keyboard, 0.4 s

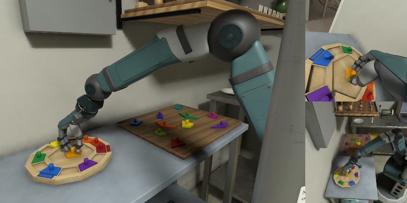R -254 326 574, 2 100 -1, -91 2 41, 24, tips 15 27 124, 24 66 125, 7 66 125. Base. Camera 367, 0 28 96, 100 -1 0

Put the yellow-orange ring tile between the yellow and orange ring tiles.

> f1 x10 thumb 0 5 0 index 1 -5 0 middle 0 -5 0
